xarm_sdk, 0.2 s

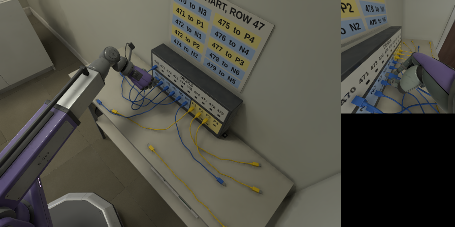R 733 272 166, 63 13 -77, 21 -98 0, 0, tips 20 34 121, 21 59 122, 7 33 70, -8 28 65, -17 31 56. Base. Camera 419 -312 873, 33 46 -82, 85 -52 5
arm.set_servo_cartesian([733.1, 272.3, 166.1, -179.8, -39.8, 11.8])
arm.set_gripper_position(0)
arm.move_thumb(19.9, 34.4, 121.3)
arm.move_index(20.5, 58.5, 121.9)
arm.move_middle(6.6, 32.7, 69.9)
arm.move_ring(-8.1, 28.4, 64.6)
arm.move_little(-16.9, 31.1, 56.3)
base.move(0.0, 0.0, 0.0)

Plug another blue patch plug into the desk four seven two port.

arm.set_servo_cartesian([761.5, 266.7, 164.4, -179.7, -39.8, 9.5])
arm.move_thumb(22.5, 55.7, 112.0)
arm.move_index(19.9, 37.7, 113.8)
arm.move_middle(6.6, 32.5, 70.2)
arm.move_ring(-8.2, 28.6, 64.0)
arm.move_little(-16.3, 31.0, 57.9)
